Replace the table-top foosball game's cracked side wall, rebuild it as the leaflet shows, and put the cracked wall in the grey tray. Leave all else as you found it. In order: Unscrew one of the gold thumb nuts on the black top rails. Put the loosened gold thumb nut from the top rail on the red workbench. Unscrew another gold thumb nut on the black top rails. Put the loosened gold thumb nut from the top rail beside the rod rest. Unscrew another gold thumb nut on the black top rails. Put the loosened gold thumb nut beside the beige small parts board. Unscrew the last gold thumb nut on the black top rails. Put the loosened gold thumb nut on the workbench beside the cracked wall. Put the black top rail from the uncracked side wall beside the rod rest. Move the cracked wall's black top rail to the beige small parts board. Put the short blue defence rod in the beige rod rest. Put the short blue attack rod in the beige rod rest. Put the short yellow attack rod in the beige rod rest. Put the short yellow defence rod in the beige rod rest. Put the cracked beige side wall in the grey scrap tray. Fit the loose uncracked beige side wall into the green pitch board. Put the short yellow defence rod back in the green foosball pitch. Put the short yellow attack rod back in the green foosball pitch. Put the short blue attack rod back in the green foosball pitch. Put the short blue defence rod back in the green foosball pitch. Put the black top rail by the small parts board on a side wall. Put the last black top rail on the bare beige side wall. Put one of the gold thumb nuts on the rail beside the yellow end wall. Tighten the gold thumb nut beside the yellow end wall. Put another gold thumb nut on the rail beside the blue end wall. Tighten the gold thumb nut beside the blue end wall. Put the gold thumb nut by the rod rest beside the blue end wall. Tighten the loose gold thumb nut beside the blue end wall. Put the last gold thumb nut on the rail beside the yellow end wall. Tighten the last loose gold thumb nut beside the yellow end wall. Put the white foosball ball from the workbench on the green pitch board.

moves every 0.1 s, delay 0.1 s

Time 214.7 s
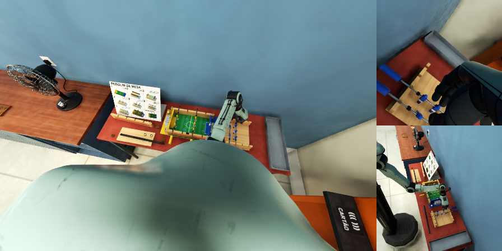C562 R585707367483598497597516480022t519535648i531577650m508577650r487549579e526652293 E520562

R449501495499501498500
R449501496500501498500
R449501496500500498500
R450501495500500498500
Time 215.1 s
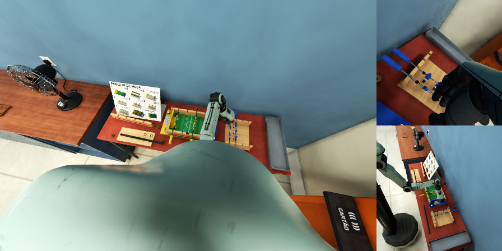C562 R563707365487599497597512480022t519535648i531577650m508577650r487549579e515657286 E520562

R450501495500500498500
R449501495499501498500
R449500495499501498500
R449500496500500498500
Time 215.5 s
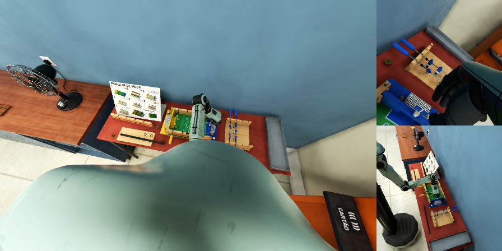C562 R541707363492600498597508479022t519535648i531577650m508577650r487549579e507659282 E520562

R449502495500500498500
R450505494500500498500
R453509495500500498500
R465521497
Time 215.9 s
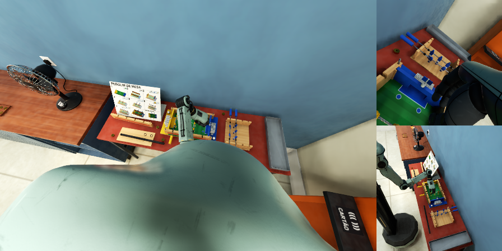C562 R519709361496600498598503479022t519535648i531577650m508577650r487549579e500660280 E520562

R479531499499500500500
R490530500
R496522500
R499512499
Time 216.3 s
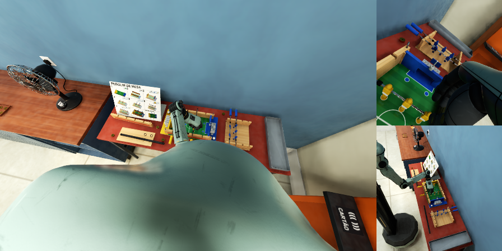C562 R513721360497600497598502479022t519535648i531577650m508577650r487549579e498659280 E520562

hold
hold
hold
R500507500
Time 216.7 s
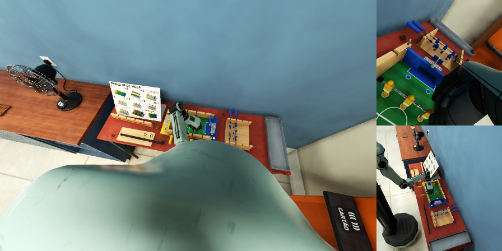C562 R513722360496600497598503479022t519535648i531577650m508577650r487549579e498660280 E520562

R500514500
R500516500
R499515499501501500500
R499513499
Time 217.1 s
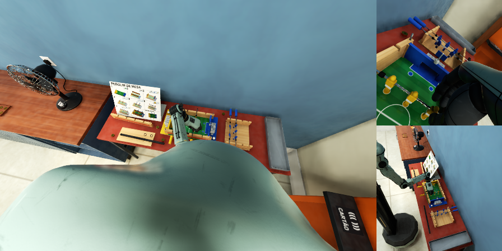C562 R513727360496600497598503478022t519535648i531577650m508577650r487549579e498659281 E520562

R500509499500500500500
R500504500
hold
hold
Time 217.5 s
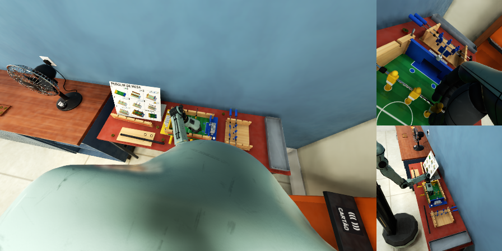C562 R513731360496600498598503478022t519535648i531577650m508577650r487549579e497659281 E520562

Rt500503500i500496500m500496500
Rt500504500i500495500m500495500
Ri500495500m500495500
Rt500504500i500494500m500495500
Ri500495500m500495500
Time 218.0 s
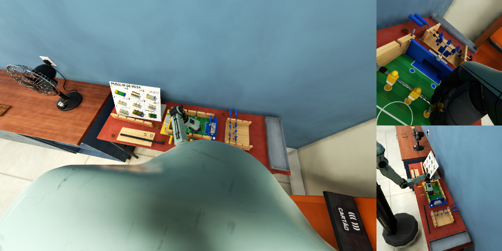C562 R513731360496600498598503478013t519539648i531571650m508571650r487549579e497659281 E520562

Rt500503501i500494500m500495500
Rt500501500i500500499m500498499
Rt501506498i499496498m500497498r500500499
Rt502513495i498493497m500494497r500500496
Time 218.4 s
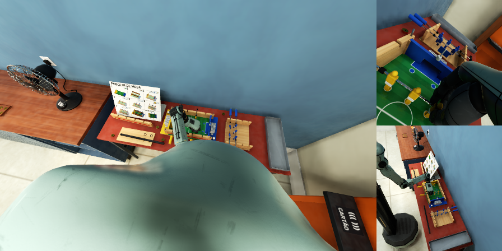C562 R513731360496600498598503478009t519541649i531569650m508568650r487549579e497659281 E520562

Rt502518494i498489497m500492496
Rr500500496
Rm499491496r500500497
R500500500t501511497i499495498m499493497r500500497
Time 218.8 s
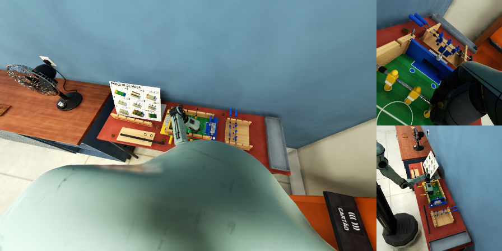C562 R513731360496600498598503478005t520543648i530566650m508568650r487549574e497659281 E520562

Rr500501497
Rr500501497
R500497500r500501497
R500492500
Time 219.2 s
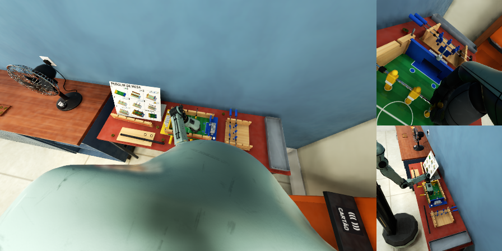C562 R513730360496600498598503478005t520543648i531566650m508568650r487550571e497659281 E520562

R500485500t500511496m500494497r500501497
R501479500
R501477500t500512496r500501498
R500479500t500514495i499494498m499493497
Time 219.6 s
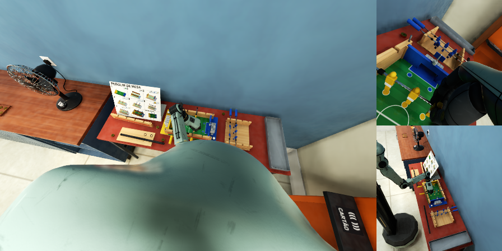C562 R513722360496600498598503478005t520543648i531566650m508568649r487551568e498660280 E520562

R500485500t501516495i499493498m499492497
Rt501517494i498492497
hold
hold
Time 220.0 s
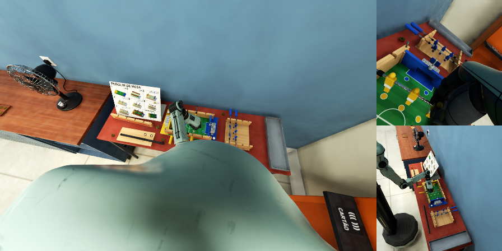C562 R513718360496600498598503478005t520543648i530566650m508567650r487551567e498660280 E520562

hold
R508493498
R517486496
R528480494
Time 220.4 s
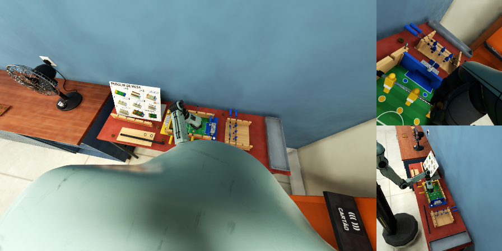C562 R517715359496600498597503478005t520543648i530567650m508567650r487551567e499660278 E520562

R536476493501500501500
R541473492501500502500
R543473491501500502500
R545478491501500502500
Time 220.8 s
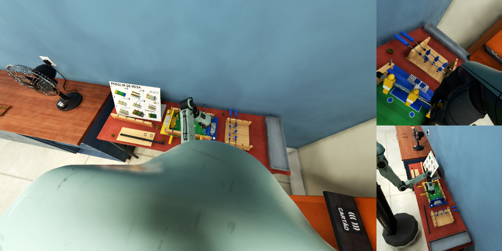C562 R534704356493600499597507478006t519543648i530568650m508567650r487551567e504662274 E520562

R547483491501501503500
R548493489501501503500
R549503488502501502500
R549508489502501502500
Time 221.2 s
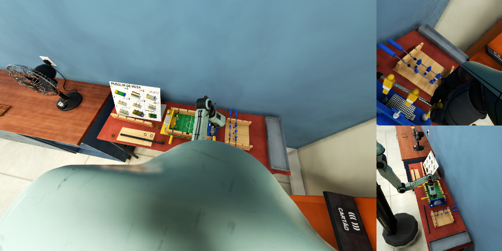C562 R555701351488599501597512477006t519543648i530568650m508567650r487551567e511662272 E520562

R548509490
R547509491
R547510490501500500500
R549511490501501501500
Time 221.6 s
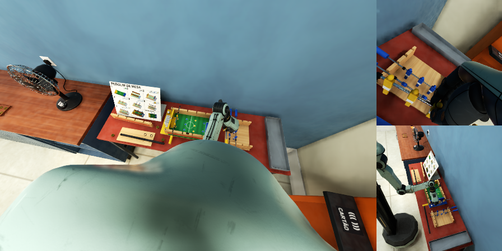C562 R576705347485599502596515477006t519543648i530568650m508567650r487551567e517662271 E520562

R550512490
R549512491501501500500
R547513491501501501500
R545515492502500502500
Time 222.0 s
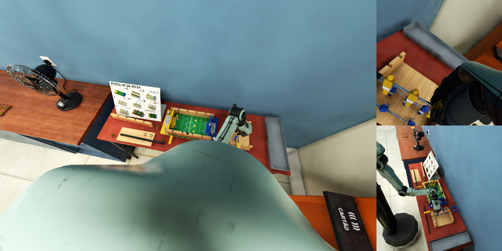C562 R598711342482598503595518476006t519543648i530568650m508567650r487551567e525660274 E520562

R540519493502500502500
R525525495
R510528498
R501527500
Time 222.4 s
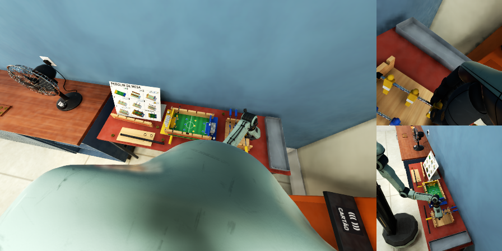C562 R610721340479598504595521476006t519543648i530568650m508567650r487551567e531658276 E520562

R499521501
R499512501
R500504500501500500500
hold
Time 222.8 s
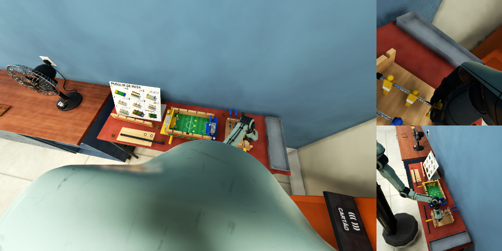C562 R610727340480598505595521476006t519543648i530568650m508567650r487551567e532658276 E520562

Rt500517495i499489496
R499500500
R499502500501503499500
R499505499502505499500
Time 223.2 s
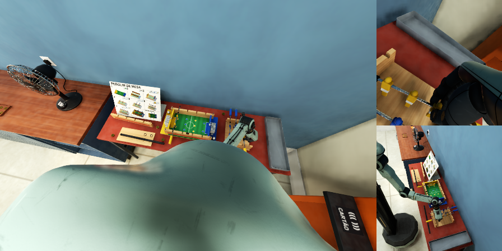C562 R610727340480598506595520476006t518542648i531567650m508567650r487551567e532658276 E520562

R499508499502504500500
R499509499
R499510499
R499510500t501513496i498493498m500494498
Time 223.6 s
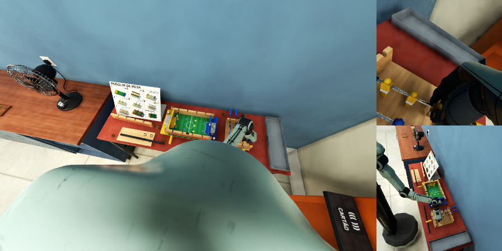C562 R609731340481598508594521472006t518542648i531566650m508567650r487551567e531658275 E520562

Rt501505499i499498499m500498499
R500501500t500499500i500501500m500500499
Rm500501500
Rt500499500i500501500m500501500
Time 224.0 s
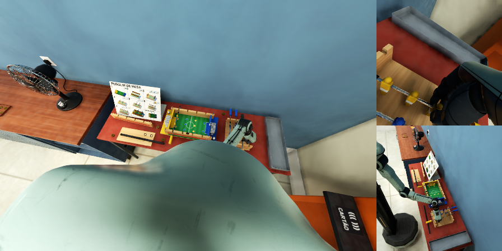C562 R609733340481598509594521472009t518540649i531568650m508568650r487551567e532658276 E520562

Ri500501500m500501500
R500500500t500498500i500504500m500503500
Rt501494500i500508500m500507500r500499504
Rt501493500i500508500m500507500r500497507
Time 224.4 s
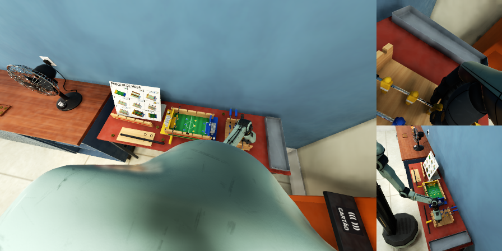C562 R609733340481598508594521472015t518538649i531571650m508572650r487551568e532658276 E520562

Rt501497500r500498509
R500499500r500499507
R501492500m500501500r500500505
R502483499i499500500r500500503
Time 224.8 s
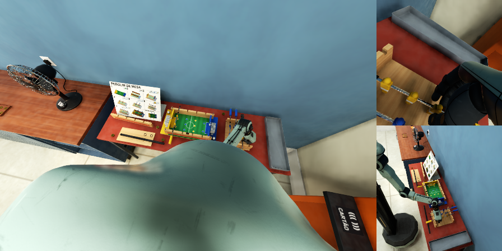C562 R610732340481598508594521472023t519534649i531577650m508577650r487549578e531658275 E520562

R501474498
R497469498r500500501
R486465502
R474463507
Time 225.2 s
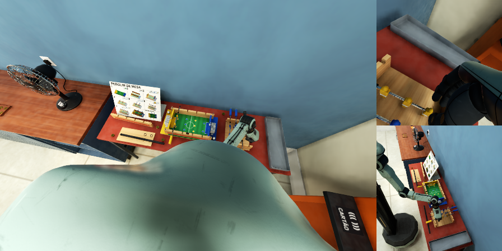C562 R607719340481598509594520472023t519535649i530577650m508577650r487549579e529659274 E520562

R461473511499499502500
R451488513499498504500
R447497514
R446500512499499503500
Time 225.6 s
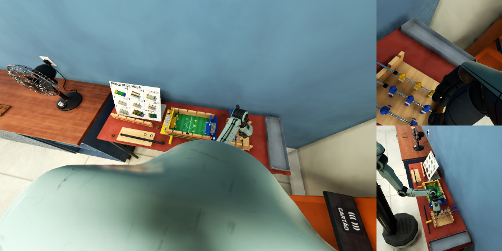C562 R588711344479597508594522473023t519535649i530577650m508577650r487549579e522661272 E520562

R447500512499499503500
R448501513500499504500
R447501514500498504500
R446501514
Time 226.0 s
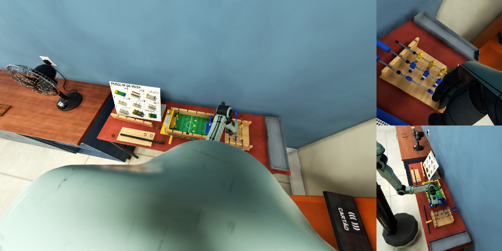C562 R565711350475597507593526474023t519535649i530577650m508577650r487549579e515662271 E520562

R446502513499499503500
R447502512500499503500
R448501513500499503500
R448502512500499504500
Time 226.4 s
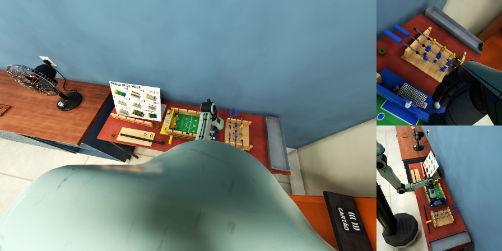C562 R541712355473596506593528476023t519535649i530577650m508577650r487549579e509662272 E520562

R447502512500498504500
R447502511499498503500
R448501512499499503500
R448501514500499503500
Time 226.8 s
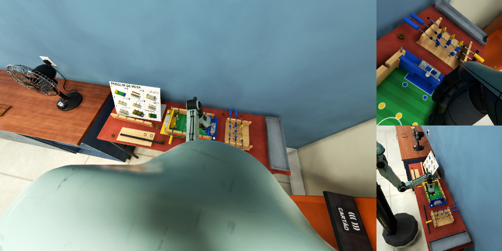C562 R518712360469595505592531477023t519535649i530577650m508577650r487549579e504661276 E520562

R447501514500499503500
R446500514500499503500
R447500513500498504500
R449501512500498504500
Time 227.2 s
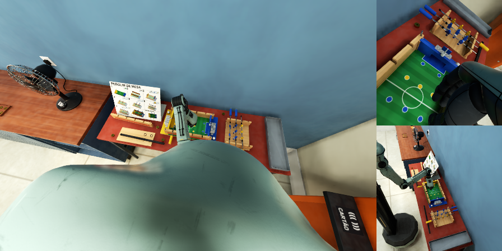C562 R495713366466594505591535479023t519535649i530577650m508577650r487549579e497659282 E520562

R455510510
R463520509
R478524505
R492523502
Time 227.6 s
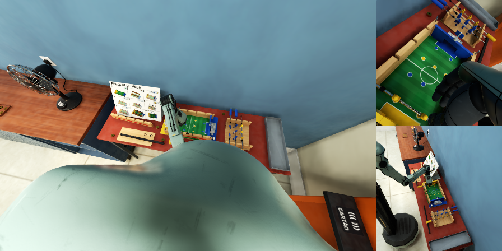C562 R479720370464593504591536479023t519535649i530577650m508577650r487549579e492656288 E520562

R499514500
R500504500500500501500
hold
hold
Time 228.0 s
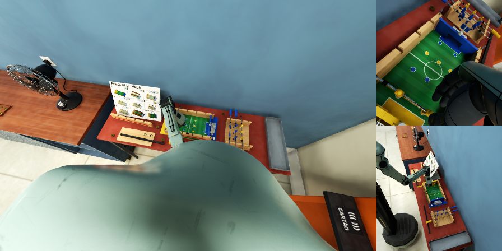C562 R478723370463593504591537479023t519535649i530577650m508577650r487549579e491655288 E520562

R498506500
R495512501
R494514502
R495513501
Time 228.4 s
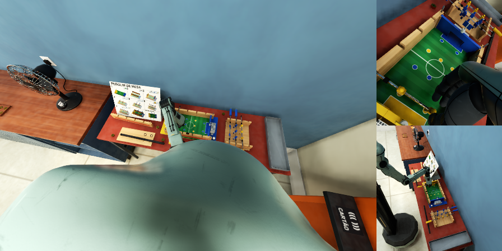C562 R476728370463593504591537479023t519535649i530577650m508577650r487549579e490655289 E520562

R496511501
R497507501
R498503500
R499501500
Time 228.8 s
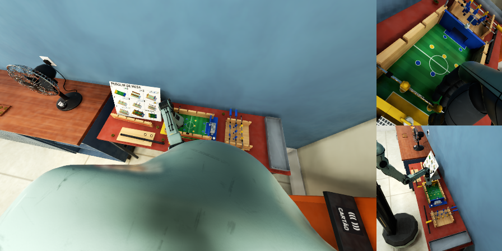C562 R475731371463593504591537479023t519535649i530577650m508577650r487549579e490654290 E520562

hold
Rt500502500i500499500m500498500
Rt500506500i500495500m500495500
hold
Rt500505500i500495500m500495500
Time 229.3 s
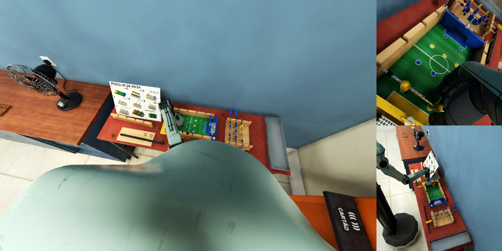C562 R475731371463593504591537479015t519539649i530573650m508573650r487549579e490654290 E520562

Rt500505500i500495500m500495500
Rt500505500i500495500m500495500
Rt500505500i500499500m500499500
Rt501506498i499497499m500497498r500500499
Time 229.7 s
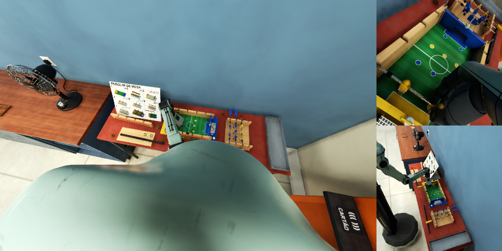C562 R475731371463593504591537479009t519542649i531570651m508570651r487549579e490654290 E520562

R500500500t502513495i499493497m499493496r500500497
Rt502519492i498490496m499490495r500500496
Rt502518493
Rt502518494i498490497r500500497
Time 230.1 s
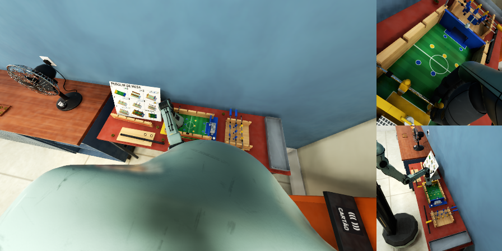C562 R475731371463593504591537479006t519544648i530570650m508569650r487549576e490654290 E520562

Rr500500497
Rr500500497
Rr500501497
R500499500r500501497
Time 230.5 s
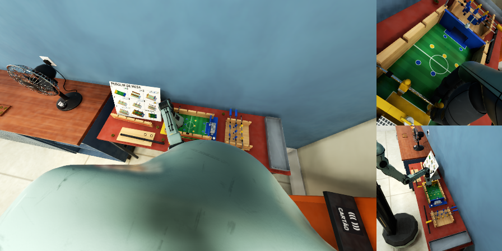C562 R475731371463593504591537479006t519544648i530570650m508569650r487549572e490654290 E520562

R500494500
R500487500r500501497
R501480500
R501476500
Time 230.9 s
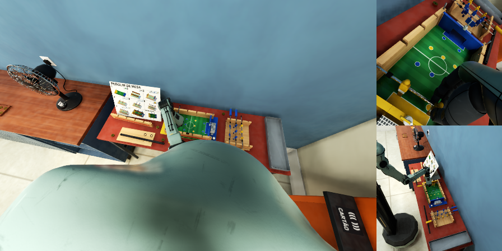C562 R475726371463593504591537479006t519544648i530570650m508569650r487550569e490655289 E520562

R500477500r500501499
R500482500
R500490500
hold
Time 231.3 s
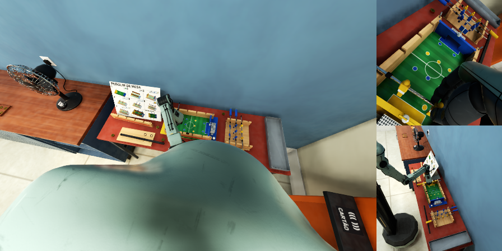C562 R475718371463593504591537479006t519544648i530570650m508569650r487551568e490655289 E520562

hold
R510497498
R523494495
R536490492500500499500
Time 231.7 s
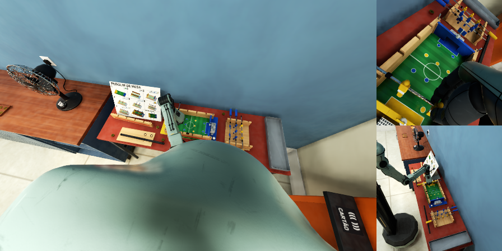C562 R480717370463593504591537479006t519544648i530570650m508569650r487551568e493656287 E520562

R546487491
R550485491500500499500
R551485491500500498500
R551486491500500497500
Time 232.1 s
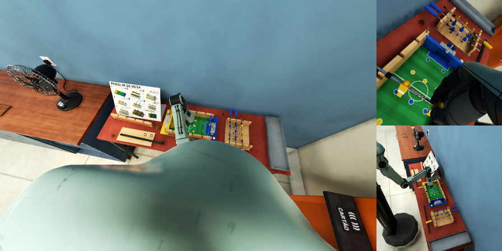C562 R501711366465593504591535479006t519544648i530570650m508569650r487551568e500659282 E520562

R551488489500501497500
R553489489500501497500
R554489490500500497500t501517494i498489496
R553490490500500497500
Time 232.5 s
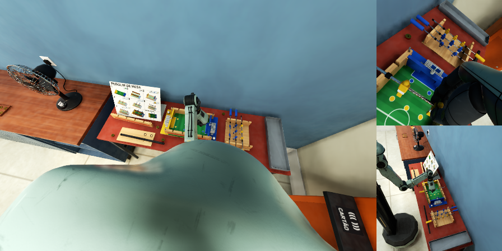C562 R525706361468595505592532479006t519544648i530570650m508569650r487551568e506661278 E520562

R552491490500500497500
R552493491500500497500
R554495491500501496500
R554497490500501496500
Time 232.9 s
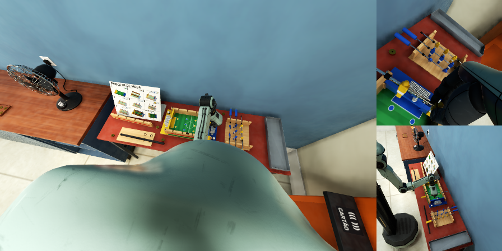C562 R549703357471596505593529478006t519544648i530569650m508569650r487551568e512661276 E520562

R553499490500500496500
R553502490500500497500
R552505490
R553508490500500498500
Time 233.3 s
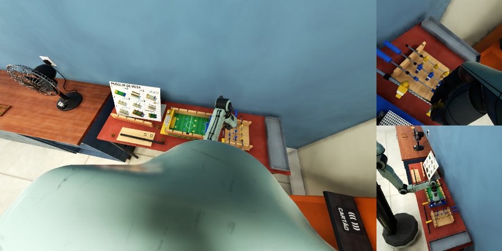C562 R572703352474596504594526478006t519544648i530569650m508569650r487551568e519660276 E520562

R554510489500500497500
R554510488
R552510488501501498500
R552512489501501497500
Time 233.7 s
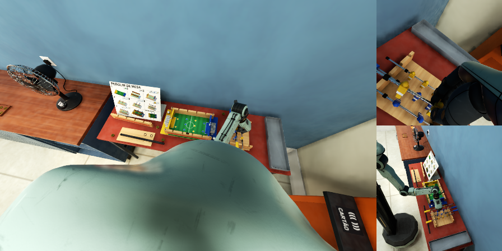C562 R596708347476597504594525478006t519544648i530569650m508569650r487551568e528658277 E520562

R552513489500500497500
R551514488500500497500
R546515489
R531521493
